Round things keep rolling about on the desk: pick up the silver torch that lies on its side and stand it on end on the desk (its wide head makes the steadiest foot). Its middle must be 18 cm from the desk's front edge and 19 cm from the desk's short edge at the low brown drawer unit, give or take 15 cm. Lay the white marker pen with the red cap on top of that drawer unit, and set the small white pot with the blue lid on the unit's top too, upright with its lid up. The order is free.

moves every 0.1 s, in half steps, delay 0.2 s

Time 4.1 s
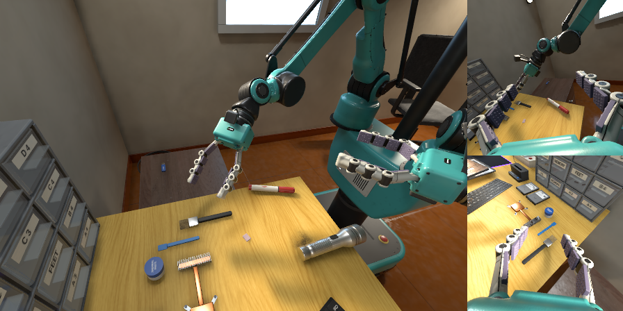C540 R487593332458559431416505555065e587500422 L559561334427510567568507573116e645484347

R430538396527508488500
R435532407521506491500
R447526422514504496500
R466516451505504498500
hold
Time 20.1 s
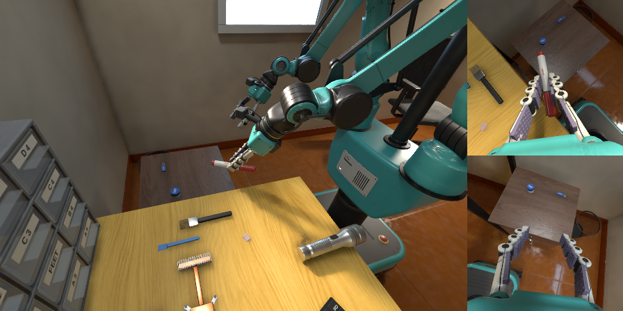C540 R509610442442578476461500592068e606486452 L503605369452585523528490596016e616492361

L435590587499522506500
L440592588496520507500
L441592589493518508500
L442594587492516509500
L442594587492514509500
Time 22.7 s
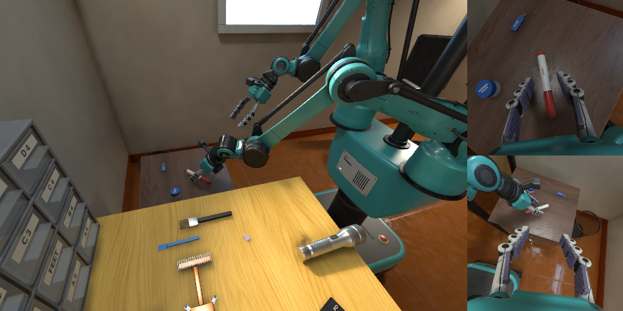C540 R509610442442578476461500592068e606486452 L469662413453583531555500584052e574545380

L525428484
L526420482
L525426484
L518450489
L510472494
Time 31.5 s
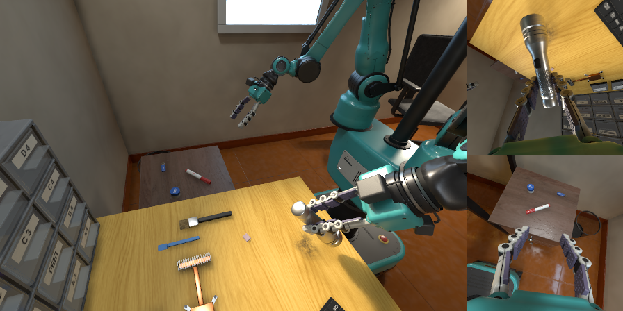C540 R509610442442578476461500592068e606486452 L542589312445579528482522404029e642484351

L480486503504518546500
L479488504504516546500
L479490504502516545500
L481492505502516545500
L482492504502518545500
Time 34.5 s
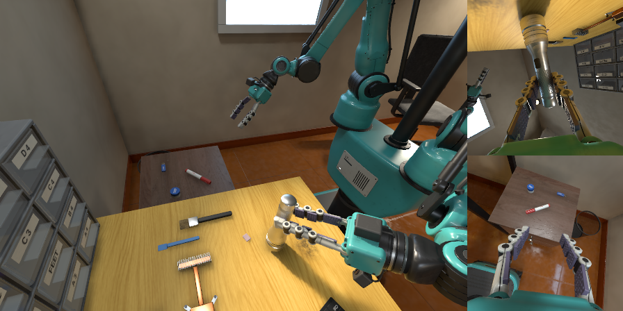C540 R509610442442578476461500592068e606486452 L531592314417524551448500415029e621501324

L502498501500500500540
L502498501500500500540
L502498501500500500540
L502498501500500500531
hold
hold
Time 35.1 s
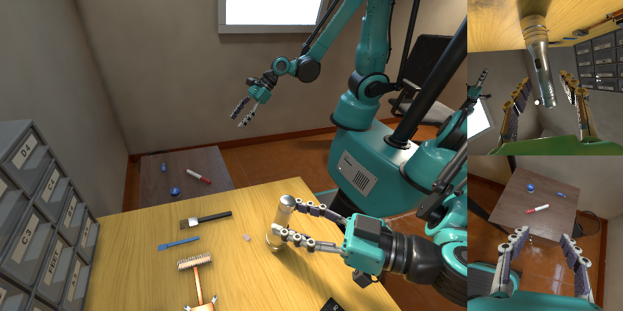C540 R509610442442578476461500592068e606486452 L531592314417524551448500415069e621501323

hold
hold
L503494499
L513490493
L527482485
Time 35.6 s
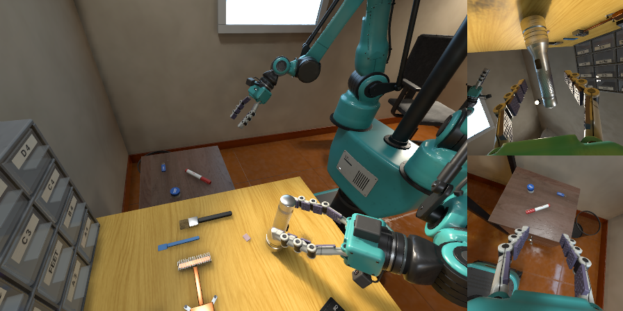C540 R509610442442578476461500592068e606486452 L531593314417524551448500415080e621501323

L548470472
L567458462
L579450453
L585448451
L578452454
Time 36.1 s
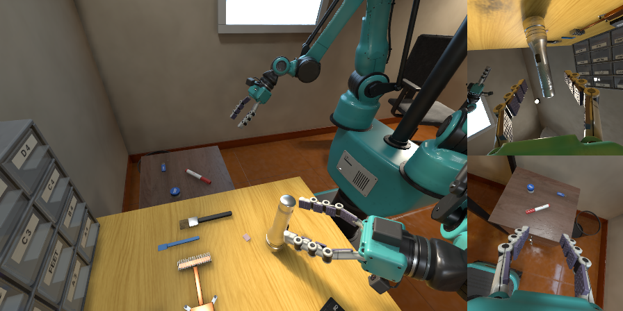C540 R509610442442578476461500592068e606486452 L537589310417524551448500415080e626498324

L565458461
L541472475
hold
hold
L502496501
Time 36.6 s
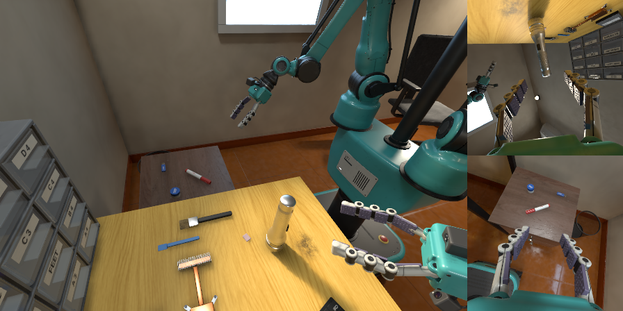C540 R510610442442578476461500592068e605486452 L552580301417524550448500415080e636493326

hold
hold
hold
hold
hold
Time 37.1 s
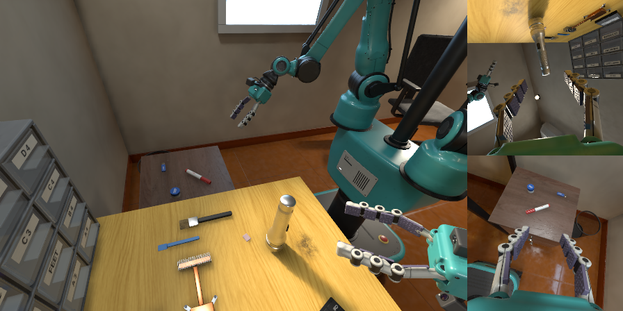C540 R509610442442578476461500592068e606486452 L552580300417524551448500415080e637493326

hold
hold
hold
hold
hold
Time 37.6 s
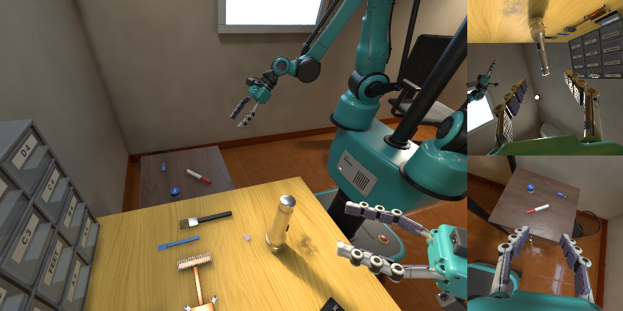C540 R509610442442578476461500592068e606486452 L552580300417524551448500415080e637493326

done
